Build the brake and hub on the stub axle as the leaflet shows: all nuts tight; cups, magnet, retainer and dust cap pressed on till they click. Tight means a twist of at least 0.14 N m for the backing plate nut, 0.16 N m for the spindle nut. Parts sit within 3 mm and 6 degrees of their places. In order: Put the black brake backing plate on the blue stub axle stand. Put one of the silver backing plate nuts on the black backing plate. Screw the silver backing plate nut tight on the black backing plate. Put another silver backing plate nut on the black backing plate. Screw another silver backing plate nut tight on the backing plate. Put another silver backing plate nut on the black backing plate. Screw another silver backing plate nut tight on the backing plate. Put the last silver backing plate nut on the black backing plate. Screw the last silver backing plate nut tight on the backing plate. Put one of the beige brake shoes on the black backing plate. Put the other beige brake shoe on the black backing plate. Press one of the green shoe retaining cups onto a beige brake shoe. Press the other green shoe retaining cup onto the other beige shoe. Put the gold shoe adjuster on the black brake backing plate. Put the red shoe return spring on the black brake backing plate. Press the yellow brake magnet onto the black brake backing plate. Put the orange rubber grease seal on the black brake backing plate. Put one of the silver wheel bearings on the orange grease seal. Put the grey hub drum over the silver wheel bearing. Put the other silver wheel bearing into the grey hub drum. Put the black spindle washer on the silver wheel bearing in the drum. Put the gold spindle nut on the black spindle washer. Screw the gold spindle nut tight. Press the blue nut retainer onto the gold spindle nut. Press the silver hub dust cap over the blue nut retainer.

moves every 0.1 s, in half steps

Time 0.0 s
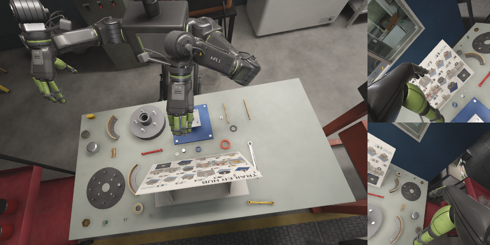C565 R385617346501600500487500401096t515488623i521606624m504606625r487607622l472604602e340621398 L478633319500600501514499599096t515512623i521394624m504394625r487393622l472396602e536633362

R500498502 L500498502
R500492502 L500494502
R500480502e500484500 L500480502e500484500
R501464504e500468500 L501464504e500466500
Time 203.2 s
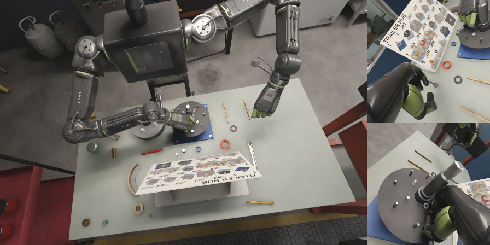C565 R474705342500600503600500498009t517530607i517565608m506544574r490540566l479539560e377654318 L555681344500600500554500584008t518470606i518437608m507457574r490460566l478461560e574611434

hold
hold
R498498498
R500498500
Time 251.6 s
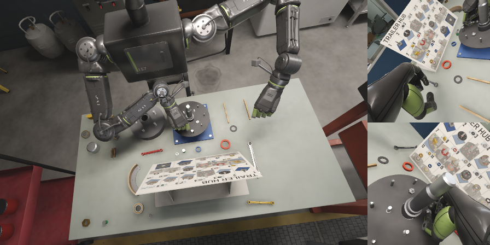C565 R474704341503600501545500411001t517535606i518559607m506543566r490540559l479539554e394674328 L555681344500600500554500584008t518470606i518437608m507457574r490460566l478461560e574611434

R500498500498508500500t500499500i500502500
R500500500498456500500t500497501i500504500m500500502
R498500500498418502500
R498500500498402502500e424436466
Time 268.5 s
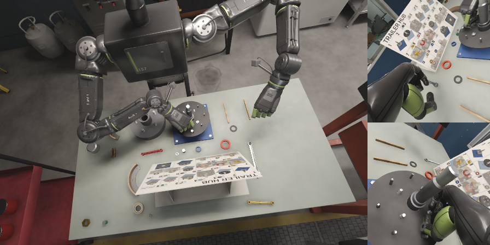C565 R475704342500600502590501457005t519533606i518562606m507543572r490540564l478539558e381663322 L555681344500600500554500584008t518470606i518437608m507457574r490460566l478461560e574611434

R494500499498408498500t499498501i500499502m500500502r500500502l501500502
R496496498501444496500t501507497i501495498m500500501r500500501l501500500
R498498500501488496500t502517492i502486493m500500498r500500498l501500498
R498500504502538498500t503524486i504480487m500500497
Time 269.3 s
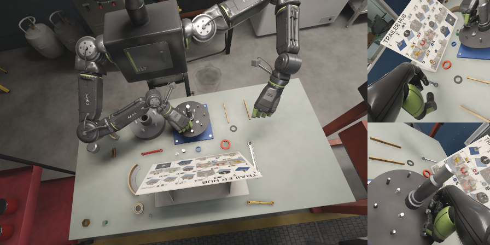C565 R474704341502600503578500437001t515534606i518558607m507543570r490540563l479539557e384667324 L555681344500600500554500584008t518470606i518437608m507457574r490460566l478461560e574611434

R499502506502598498500t504510495i502493496e592560534
R501500506498562500500t502503498i500501501m500500501r500500501l500500501
R503500504498514500500t501498500i500505502m500500502r500500502
R502500502498462500500t500496501i499506502
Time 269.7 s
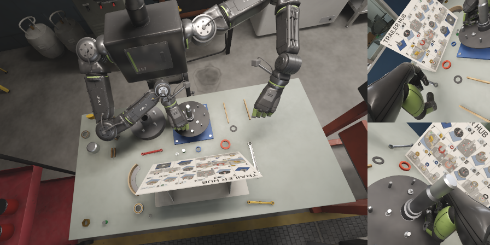C565 R474704341503600502544500410000t515535605i519557605m507543570r491540562l479539556e395675328 L555681344500600500554500584008t518470606i518437608m507457574r490460566l478461560e574612434

R498500500498422500500t500496501l500500501
R496500499498404500500e421436468
R496498499498398500500t501499500i499502501m500500502r500500501l500500501
R496500499498398500500
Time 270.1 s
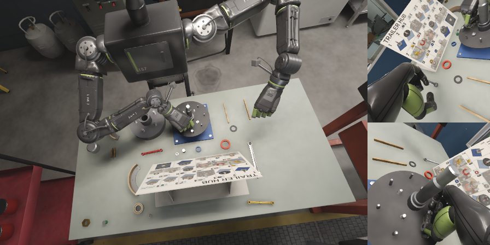C565 R475705342501600503590501455004t519533606i518562607m507543572r491540563l478539557e381663322 L555681344500600500554500584008t518470606i518437608m507457574r490460566l478461560e574611434

R494500499498406498500t497497500r500500501
R496496498499442496500t497498500
Rt500499500r500500501l501500501
Rm500500501
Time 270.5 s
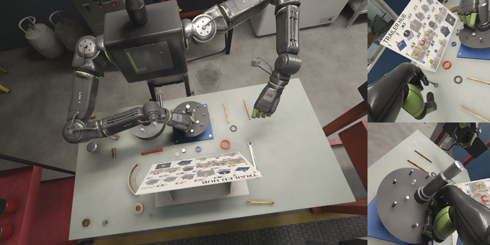C565 R474705341500600502600500498007t516530606i518563608m507543573r491540564l479539558e377653318 L555681343500600500554500584008t518470606i518437608m507457574r490460566l478461560e574611434

Rr499500501l500500501
Rt501500500l500500501
Rr500500501
R498498502500498500500t501502499i500498499
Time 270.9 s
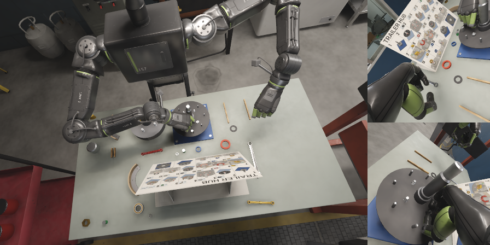C565 R474705341500600503600500498007t517530606i518563608m507543574r490540566l479539559e377653318 L555681344500600500554500584008t518470606i518437608m507457574r490460566l478461560e574611434

R498498502500496500500t501511496i502490495m500501498r500500498l500500499
R498500502500520500500t501504499i501496499m499501500r499500500l500499500e501524508
R496500501502562500500t501511495i502490495m500500498r500500498l500500498
R496498501502592500500t502517491i503486492m500500497r500500497l501500497
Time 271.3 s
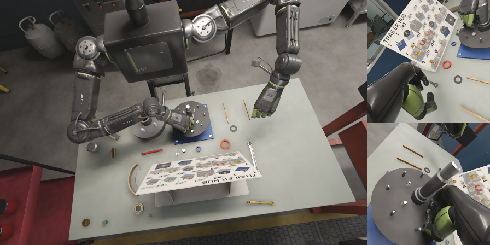C565 R474705341501600503596500471002t516534605i519560607m506543572r490540564l478539558e377659320 L555681344500600500554500584008t518470606i518437608m507457574r490460566l478461560e574611434

R498498500502604500500t503516492
R498498498500606498500m500500497r500500497l501501497
R496500498500606500500t506514492i503487492m500500497r500500497
R499502504500582498500t502507496i501494497m500500499r500500499l500500499e579546532
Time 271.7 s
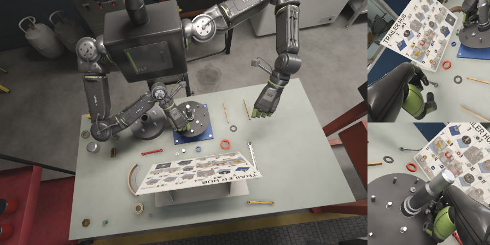C565 R474704341503600502550500413001t515534606i520558607m507544568r490540560l479540555e391674327 L555681344500600500554500584008t518470606i518437608m507457574r490460566l478461560e574611434

R501500504t499500500i499501501m500500502r500500502l500499501
R503500504498486500500t499497500i498503500r500500502
R502500502498440502500t499496501i499505500
R498500500498410502500t500497501l500500501
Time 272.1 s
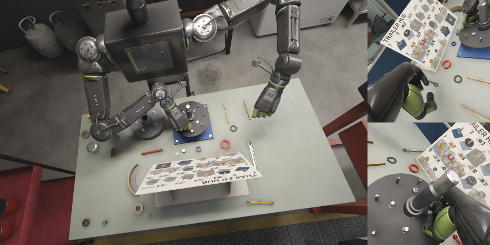C565 R475705341502600502566500425006t514531606i518562607m507544570r490540562l479539556e391673327 L556681344500600500554500584008t518470606i518437608m507457574r490460566l478461560e574611434

R496498499498398500500t500499500
R496498501498398498500e436426467
R492500499498400498500t496498499
R493500495498422498500t500501499i500499500m500500504r500500504l501500503
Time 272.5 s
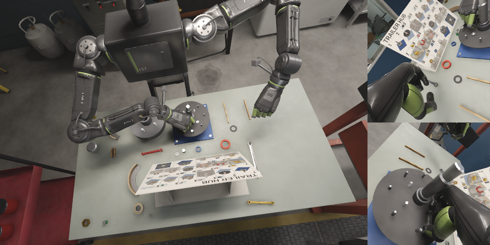C565 R474705341499600502599501489007t515531606i518563607m507544570r490540562l478539557e378658320 L555681344500600500554500584008t518470606i518437608m507457574r490460566l478461560e574611434

R499496496501458496500t503511495i502491496m500500502r500501502l501500501
R498498502502508498500t505520490i504483491m500500499r500501499l500501499
R498498504502558500500t501502500i500499500m500500501r500500501l500500501
R498498504502588500500t502509496i501493497m500500499r500500499l500500499
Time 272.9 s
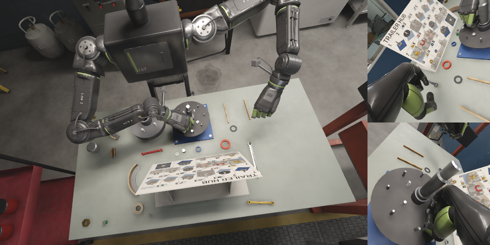C565 R474705341500600503596501472001t516535605i518560606m507543572r490540564l479539558e377658320 L555681344500600500554500584008t518470606i518437608m507457574r490460566l478461560e574611434

R498498502502600498500t504515492i503487493m500500497r500500497l500501498
R500498502502604498500m500500497r500500497l501500497
R499500504502606498500i502486493m500500497r500500497l501501498e592564534
R501502506500588500500t503509495i500492496m500500499r500500499
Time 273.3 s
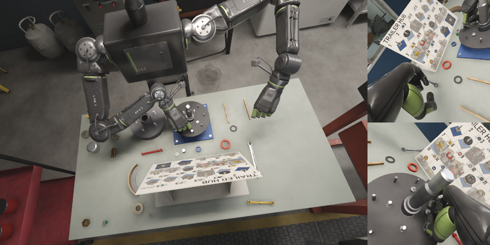C565 R474704341503600502552501414001t514535606i523558607m507544568r490540561l479540555e390672327 L555681344500600500554500584008t518470606i518437608m507457574r490460566l478461560e574611434

R501500504498544500500t502501499i498499499m500500501r500500501l499500501
R501500504498492500500t502498500i497503500m500500502l500500502
R500500500498444500500t501497500i499504500
R498500500498412500500t500497501i499504501l500500501e423446468
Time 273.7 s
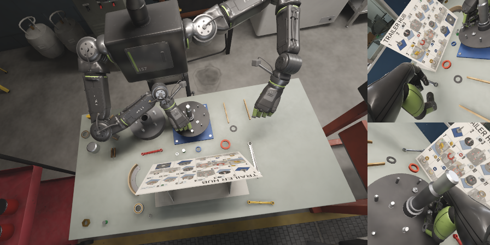C565 R475705341502600502566500424005t515532606i520561607m507544570r490540562l479540557e391673327 L555681344500600500554500584008t518470606i518437608m507457574r490460566l478461560e574611434

R496498499496400499500t500499500i499502500
R498498502498398498500
R494500499498400500500t497498500
R495500495498420498500t499500500i499500501m499500504r500500504l501499503
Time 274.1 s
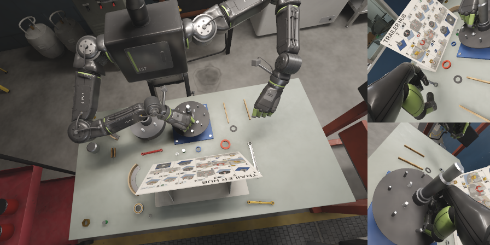C565 R474705342499600502599501488006t516532606i519562607m507544570r490540562l478540557e378658320 L555681344500600500554500584008t518470606i518437608m507457574r490460566l478461560e574611434

R497498496501456496500t501508497i500493498m500500502r500500502l501499501
R498498500502502498500t503517491i502485492m500500499r500501499l501500499
R498498504502552498500t503521488i503482489m500500497r500500497
R499498504502586498500t503516491i503487493m500500497r500500497l501500497e525560521
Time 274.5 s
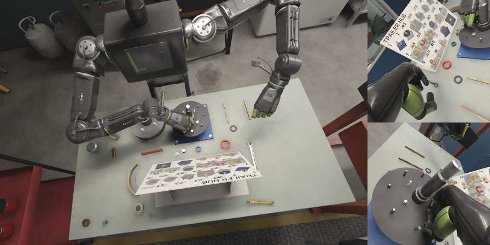C565 R474705341501600503596500474001t516535605i519560606m506543570r491540562l479540557e377658320 L555681344500600500554500584008t518470606i518437608m507457574r490460566l478461560e574611434

R500496502502602498500t503514493i502489494m500500497r499500497l500500498
R500498502502604500500t504513493m500500497l500500498
R500498502502606500500t505512494i498491495m500500497r500500497l500500498e591564532
R499502504500590500500t504508495i501494497m500500499r500500499
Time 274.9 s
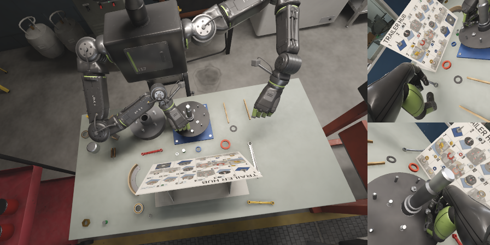C565 R474704341503600502553501415001t514535606i519559606m506543566r490540559l479540554e390672326 L555681344500600500554500584008t518470606i518437608m507457574r490460566l478461560e574611434

R501500504498548500500t501502499i502499500m500500501r500500501l500500501
R504500502498498500500t500498500i502503501m500500502
R504500501498448500500t500497500i502504500
R500500500498414500500t500497501e425446468
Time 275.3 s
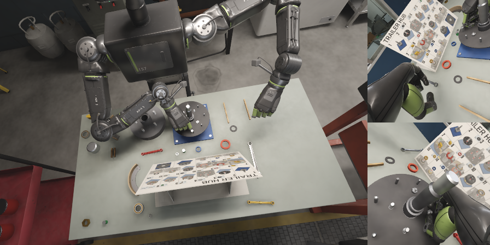C565 R475705342502600502564500423004t514533606i521562607m506543568r490540560l478540555e391673327 L555681344500600500554500584008t518470606i518437608m507457574r490460566l478461560e574611434

R496500499498400500500t500499500
R496498499498398500500
R494500497496400499500t497499500
R493500495499416496500t495498500
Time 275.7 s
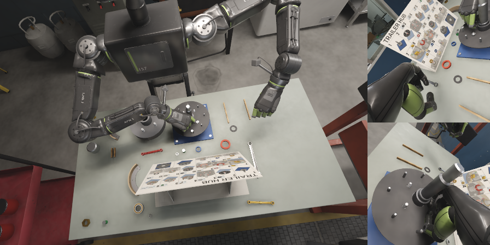C565 R475705342499600502599501486006t514532606i522563607m506543568r490540561l478540555e378658320 L555681344500600500554500584008t518470606i518437608m507457574r490460566l478461560e574611434

R497498496501454496500t496499500
R498498498500486498500t500499500i499500501m500500501r500500501l501500501
Rt502499500i498500501m500500503r500500502l500500502
Rt504499500i498501501m500500504l501499502
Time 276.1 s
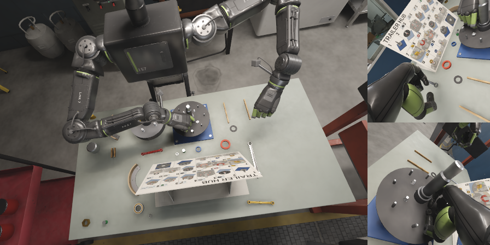C565 R474705341500600503600500498007t514531606i520563608m506543570r490540562l478540556e377654319 L555681344500600500554500584008t518470606i518437608m507457574r490460566l478461560e574611434

R498498502500498500500t504501500i497499500m500500505r500500504l500499504
R498498502t503509497i499493497m500500501r500500502l500500501
R498498502500512500500t502503499i499498499m500500502r500500503l500500502
R498498502502552500500t502509496i502491496m500500499r500501500l500501499
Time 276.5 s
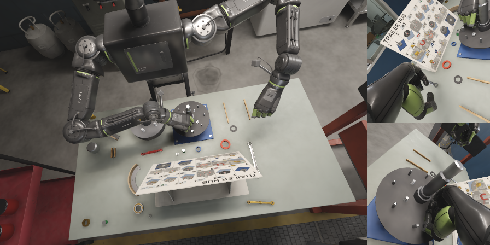C565 R474705341500600503600500491002t517534606i518560606m506543573r490540565l478539559e377654319 L555681344500600500554500584008t518470606i518437608m507457574r490460566l478461560e574611434

R498498502502588500500t502515492i502487493m500500497r500500497l501500497
R498498502502602498500t502515492r500500497l501501497
R498498502500604498500m500500497r500500497l501501498
R500500502500604500500t504514493i502488494m500500497r500500497l501501498
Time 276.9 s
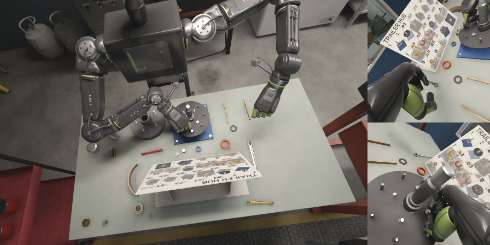C565 R474704341502600503568500427001t514534607i518558607m507543570r490540562l479540556e385669325 L555681344500600500554500584008t518470606i518437608m507457574r490460566l478461560e574611434

R499502506500590500500t503509495i501493497m500500499r500500499l500500499
R501500506498550500500t502502499i500500499m500500501r500500501l500499501
R503500504498498500500t501498500i499503500m500500502e507496495
R504500502498448500500t501496501i499504500e457466474
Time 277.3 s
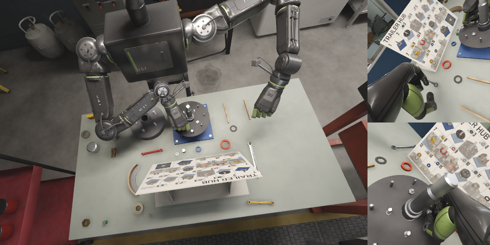C565 R475705342503600501551500414002t514534606i518560606m507543570r490540562l479539556e394676329 L555682344500600500554500584008t518470606i518437608m507457574r490460566l478461560e574611434

R500500500498414500500
R496500499498400500500t500498500
R496500501498398500500i500501500
R494500499498398500500
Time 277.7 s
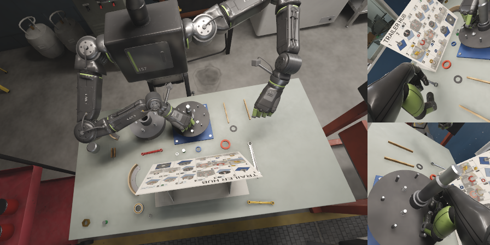C565 R475705342499600503595501469005t518533606i518562607m507543570r490540562l479539556e381663322 L555681344500600500554500584008t518470606i518437608m507457574r490460566l478461560e574611434

R492500497498414498500t499500499m500500504r500500504l500500503
R497498496501452496500t502508497i501493498m500500502r500500502l500500502e488454482
R498498500501498496500t504516492i503486493m500500499r500501499l500500499
R498498502502548498500t503521488i504481489m500500497r500500497
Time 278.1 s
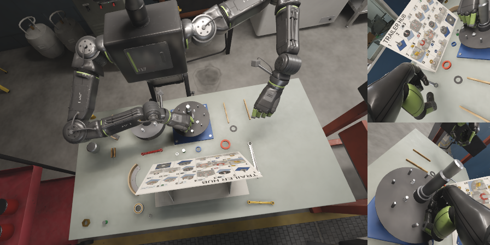C565 R474705341500600503600500490001t518535605i520559606m507543571r490541563l479539557e376654319 L555681343500600500554500584008t518470606i518437608m507457574r490460566l478461560e574611434

R499498504502582500500t502517490i502485491m500500497r500500497l501501497
R499498504502598500500t502514493i501488494m500500497r500500497l501501498
R500498502502606498500t504513493i501489494m500500497l501501498
R498498500502606498500t506512494i500490495m500500497r500500497l500500498e589562532
